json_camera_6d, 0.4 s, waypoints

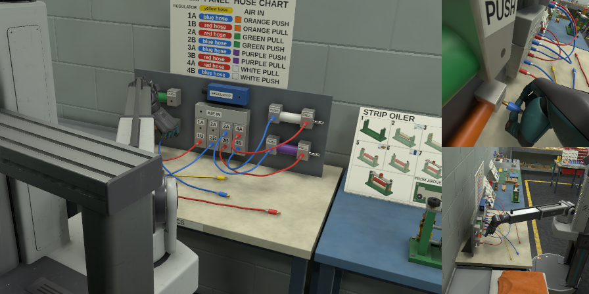R -209 -43 1768, -14 65 75, 88 42 -21, 0, tips 19 36 104, 19 58 103, 7 32 70, -8 29 64, -17 31 56. Base. Camera 719, 4 -92 -38
{"arm": {"position": [-0.209, -0.043, 1.768], "rotation": [0.450, -0.634, 0.629, 0.883, 0.422, -0.206], "gripper": 0.000, "thumb": [0.019, 0.036, 0.104], "index": [0.019, 0.058, 0.103], "middle": [0.007, 0.032, 0.070], "ring": [-0.008, 0.029, 0.064], "little": [-0.017, 0.031, 0.056]}, "base": [0.000, 0.000, 0.000]}

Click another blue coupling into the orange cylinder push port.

{"arm": {"position": [-0.210, -0.044, 1.766], "rotation": [0.450, -0.633, 0.630, 0.883, 0.422, -0.207], "gripper": 0.000, "thumb": [0.021, 0.049, 0.096], "index": [0.022, 0.046, 0.095], "middle": [0.007, 0.032, 0.068], "ring": [-0.009, 0.028, 0.061], "little": [-0.016, 0.031, 0.056]}, "base": [0.000, 0.000, 0.000]}
